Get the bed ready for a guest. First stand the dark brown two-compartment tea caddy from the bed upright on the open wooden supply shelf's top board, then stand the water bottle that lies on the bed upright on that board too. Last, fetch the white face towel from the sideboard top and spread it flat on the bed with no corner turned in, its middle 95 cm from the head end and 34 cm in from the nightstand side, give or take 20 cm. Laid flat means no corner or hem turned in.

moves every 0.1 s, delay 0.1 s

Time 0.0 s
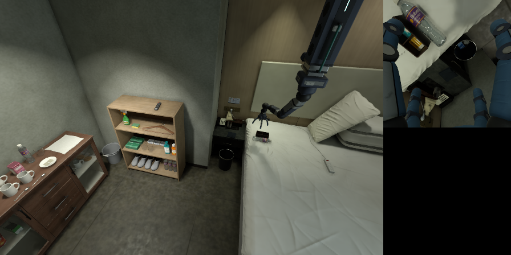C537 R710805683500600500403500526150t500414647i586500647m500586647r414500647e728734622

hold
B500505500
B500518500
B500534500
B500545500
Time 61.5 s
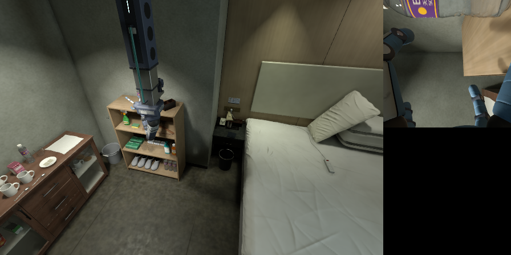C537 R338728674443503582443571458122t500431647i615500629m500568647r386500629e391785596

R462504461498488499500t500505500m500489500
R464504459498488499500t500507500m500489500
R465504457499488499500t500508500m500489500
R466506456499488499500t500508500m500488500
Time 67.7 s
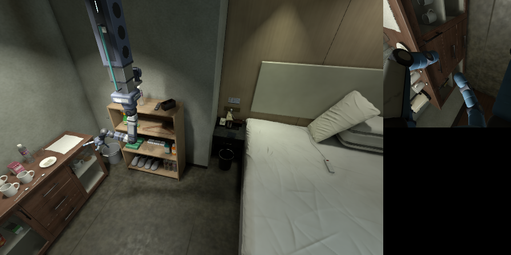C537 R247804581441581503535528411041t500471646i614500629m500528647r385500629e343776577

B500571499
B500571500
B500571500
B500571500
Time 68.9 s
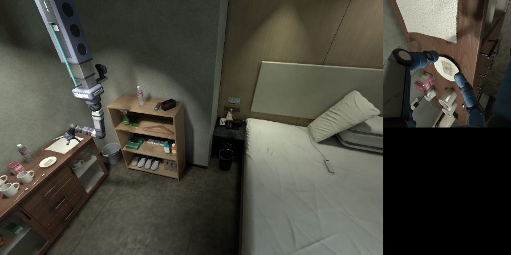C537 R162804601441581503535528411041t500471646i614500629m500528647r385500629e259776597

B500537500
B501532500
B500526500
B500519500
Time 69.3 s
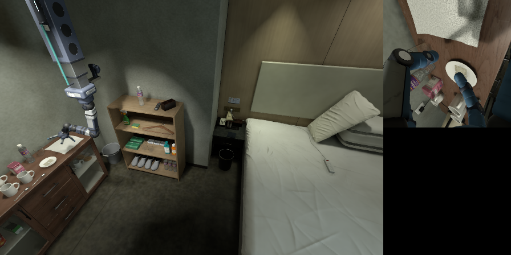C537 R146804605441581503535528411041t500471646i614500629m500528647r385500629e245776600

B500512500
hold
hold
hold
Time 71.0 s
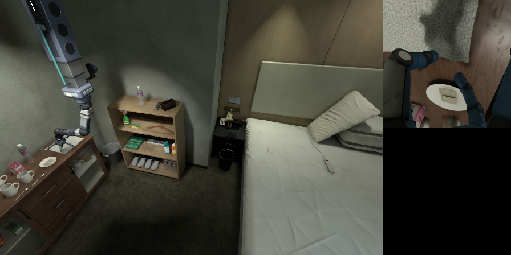C537 R139834601478597500542509410041t500471646i614500629m500528647r385500629e218768600

R500516499500500487500
R503510501500500490500
R503506500500500492500
R503504501500500494500
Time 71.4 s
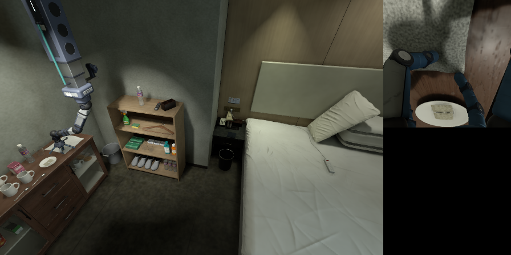C537 R140840600496600500543501410041t500471646i614500629m500528647r385500629e207761600

R502502500
hold
hold
hold
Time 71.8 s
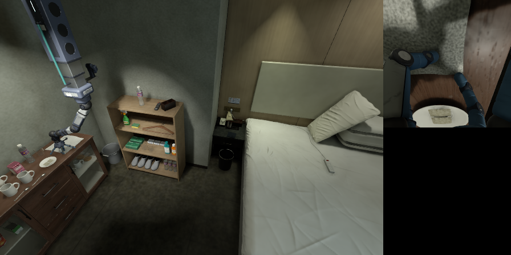C537 R141841600500600500543500410041t500472647i614500629m500528647r385500629e205760600

hold
Rt500501501
R501501500
hold
hold
R501501499
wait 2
R501502500t500500499
R501503500
hold
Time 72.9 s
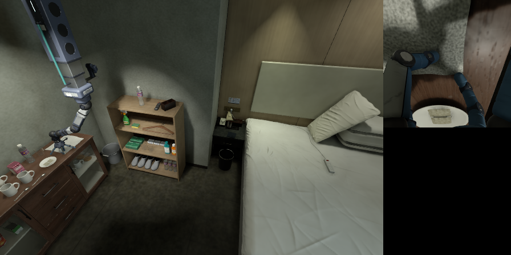C537 R141841600500600500543500410040t500472647i614500629m500528647r385500629e206760600

R501503500m501501500
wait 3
R501503500
Rt500503499i498500502m500495498r502500502
Rt500506498i494500505m500490497r506500505
Rt500506498m500490497
Rt500505499i494500505m500493498r506500505
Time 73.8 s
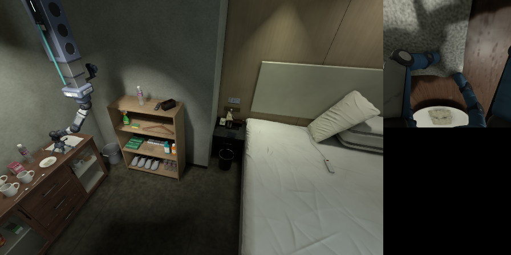C537 R141842600500600500543500410031t500476645i611500632m500523644r388500632e205760600

Rt500502500i494500505m500498500r506500505
Rt500499501i493500505m500502501r506500505
R501502499i497500502m500504502r506500504
Rt500498502i501500499m500504502r501500501
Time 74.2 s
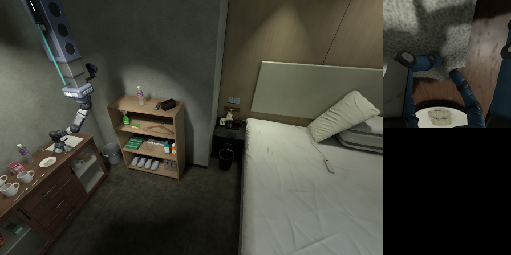C537 R141842600500600500543500410025t500478644i604500638m500519644r395500637e205760600

R501503500t500497502i502500498m500504502r497500498
Ri502500498r497500497
Ri503500498r495500496
R501503499i504500497
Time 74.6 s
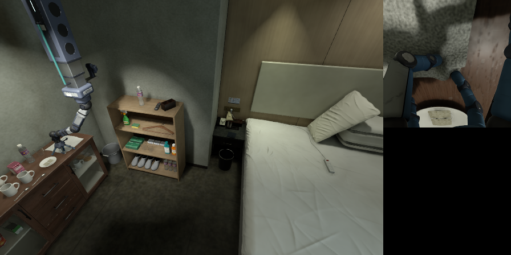C537 R141842600500600500543500410027t500478644i605500636m500521644r395500637e205760600

Ri504500497m500504502
Rr498500498
Ri503500498
Rr498500498
Rt500498501i502500498m500502501
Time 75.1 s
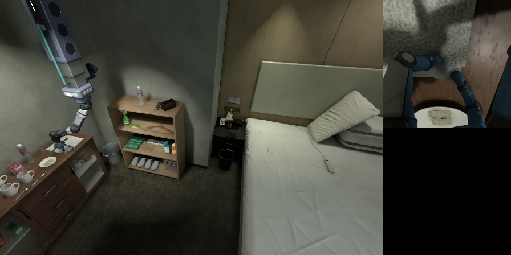C537 R141842600500600500543500410027t500478645i611500632m500521645r390500633e205760600

Rt500505499m500491497r500500501
Rt500514493i498500502m500479489r505500504
Rt500523487i497500502m500468479r506500505
R501501500t500519489i496500503m500474483r506500505
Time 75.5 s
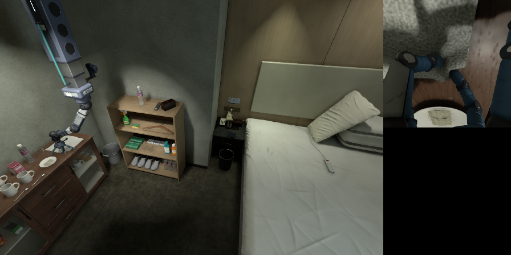C537 R141842600500600500543500410006t500487641i608500635m500509639r391500634e205760600

Rt500514493i495500504m500481488r507500505
Ri493500504r507500504
Rt500515491i494500504m500479486r504500503
Rt500519489m500477485r505500503
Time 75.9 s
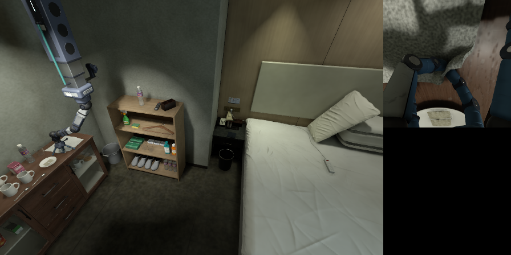C537 R141842600500600500543500410002t500489642i602500639m500506639r400500640e205760600

Ri494500503m500477485r506500503
R500501500t500520488i495500503m500476483r502500501
R500503500t500520487m500475482r502500501
Rt500520487i496500502m500474481r504500502
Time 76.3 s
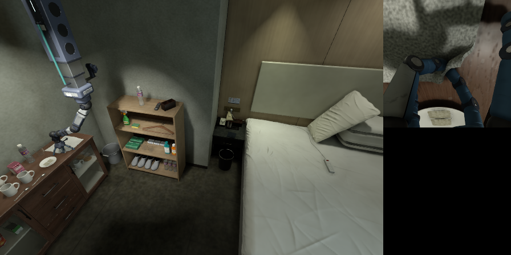C537 R141842600500600500543500410001t500490643i596500643m500507641r403500642e205760600

Ri498500501r503500502
R501503500r503500501
Ri498500501
hold
R499498501r502500501
R497492503r503500501
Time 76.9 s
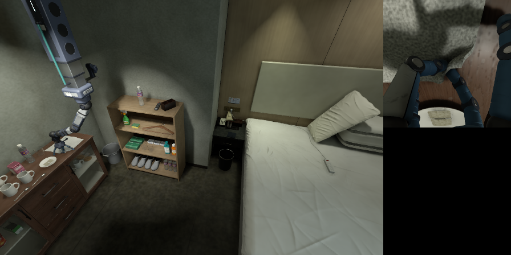C537 R141842600500600500543500410001t500490643i592500644m500507642r408500644e205760600

R495485506t500520486
R494479508
R493473509
R493466512
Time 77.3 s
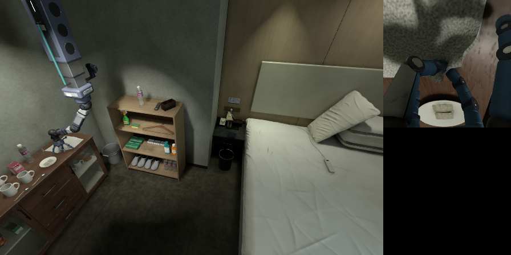C537 R139835603500600500543500410001t500490644i592500645m500507642r411500645e205759602

R492461514500500501500
R492457516500500502500
R490454519500500503500
R488455523501500505500
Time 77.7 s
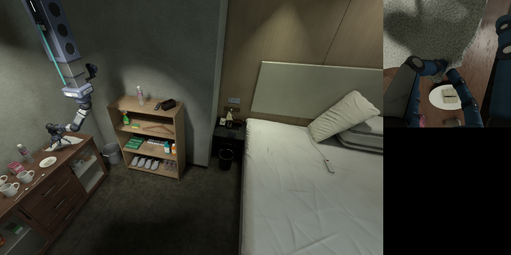C537 R135817609497600500543501410001t500490644i592500645m500507642r411500645e203758604

R486457524502500508500
R486458525502500509500
R485459526502500510500
R487459527503500511500
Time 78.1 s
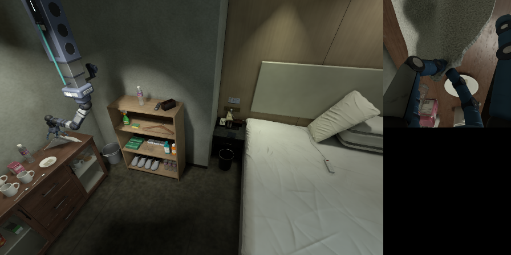C537 R129797620484599502543509410001t500490644i592500645m500507642r411500645e201756609

R490459528503500511500
R493460527504500510500
R495465523504501509500
R498473517503501506500
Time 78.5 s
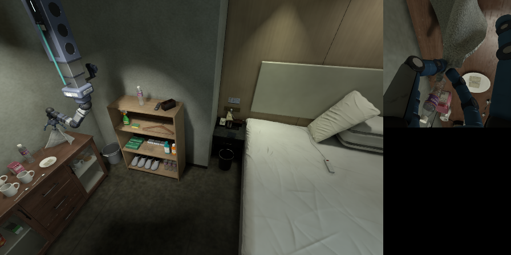C537 R125779632469595507540520411001t500490644i592500645m500507642r411500645e200754614

R499482511502500504500
R499492506
hold
hold
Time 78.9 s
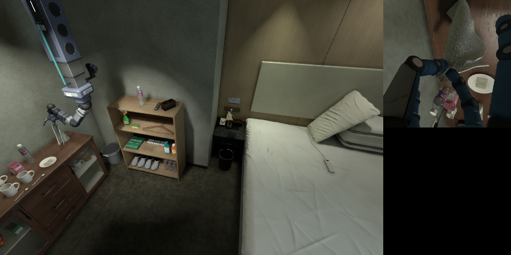C537 R124773637464593510539524411001t500490644i592500645m500507642r411500645e199753616

hold
hold
hold
hold
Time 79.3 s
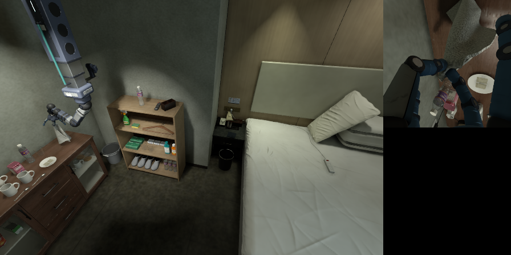C537 R124773637464593510539524411001t500490644i592500645m500507642r411500645e199753616

R499500500
hold
hold
hold
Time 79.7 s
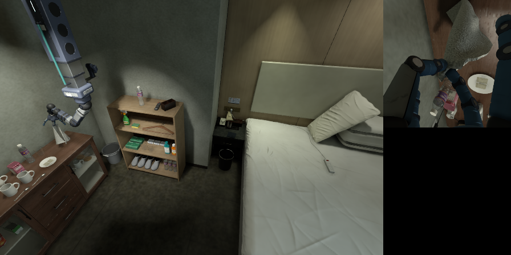C537 R124773637464593510539524411001t500490644i592500645m500507642r411500645e199753616

hold
hold
hold
B500499500
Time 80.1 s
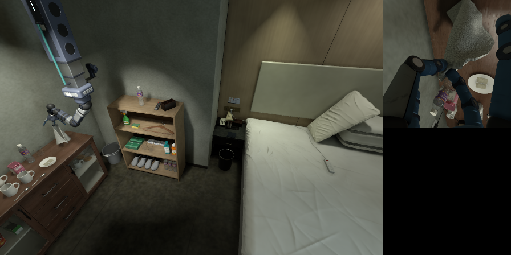C537 R124773637464593510539524411001t500490644i592500645m500507642r411500645e199753616

B500496500
B499491500
B498487500
B498484501
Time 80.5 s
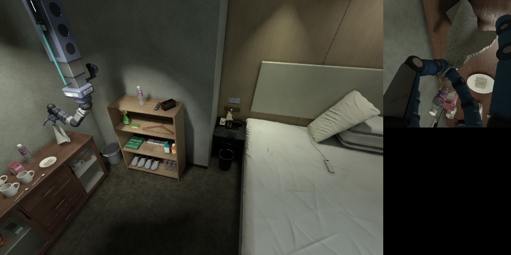C537 R126773636464593510539524411001t500490644i592500645m500507642r411500645e203753614

B498481501
B498477500
B498473500
B497469501
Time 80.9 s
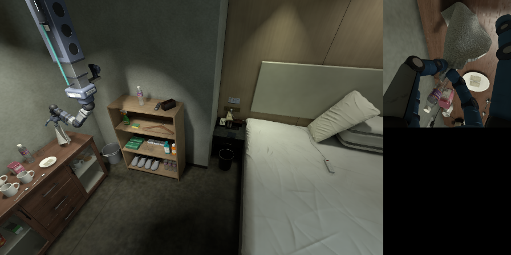C537 R135773633464593510539524411001t500490644i592500645m500507642r411500645e212753611

B497466501
B496463501
B496460501
B496457501
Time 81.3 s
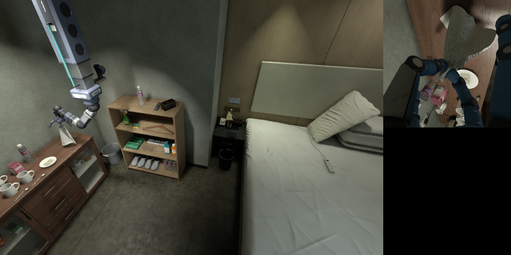C537 R149773627464593510539524411001t500490644i592500645m500507642r411500645e227753606

B496454501
B495451501
B495448501
B494445501
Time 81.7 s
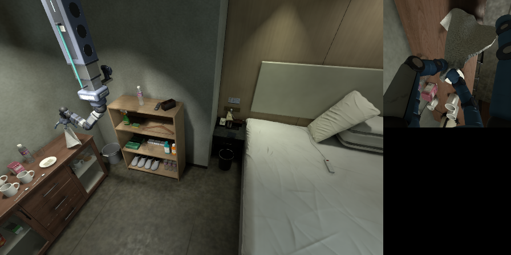C537 R169773620464593509539524411001t500490644i592500645m500507642r411500645e248753599

B494443501
B494440502
B494438502
B494436501
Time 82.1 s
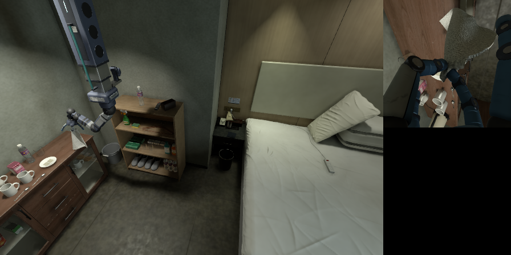C537 R193773611464593509540524412001t500490644i592500645m500507642r411500645e273753590

B494435501
B494433502
B493431502
B493429501
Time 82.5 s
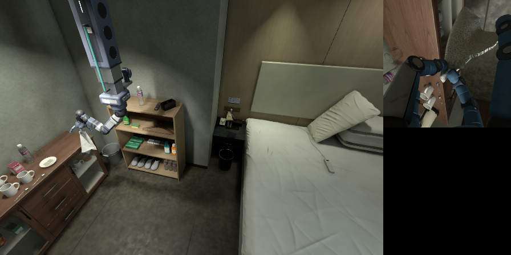C537 R221773601464593509540524412001t500490644i592500645m500507642r411500645e301753580

B493428501
B493427502
B493427502
B493426502
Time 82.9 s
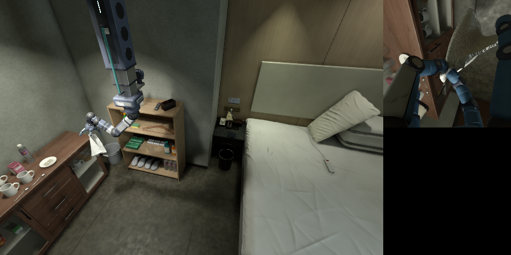C537 R252773591464593509541524412001t500490644i592500645m500507642r411500645e331753570

B493426502
B492425502
B492425501
B493425501
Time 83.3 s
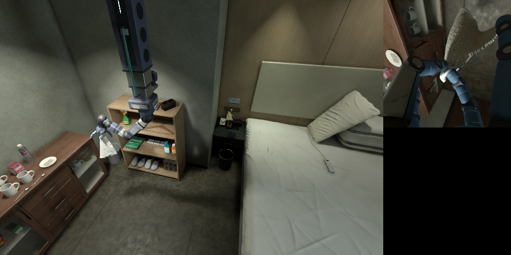C537 R283773580464593509541524412001t500490644i592500645m500507642r411500645e363753559

B493426502
B493427502
B493427502
B493427501
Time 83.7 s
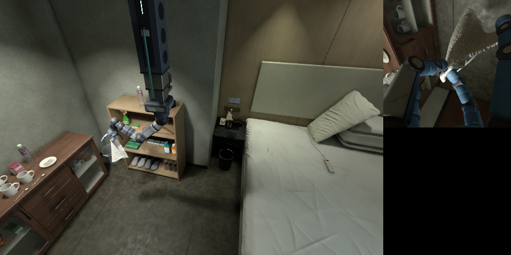C537 R314773569464593508542524412001t500490644i592500645m500507642r411500645e394753549

B493429501
B493430502
B493432502
B493433501
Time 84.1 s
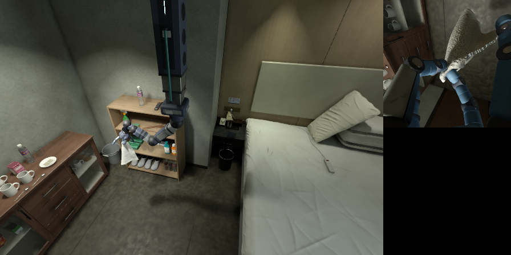C537 R344773559464593508542524413001t500490644i592500645m500507642r411500645e424753540

B494435501
B494437502
B494439502
B494441501
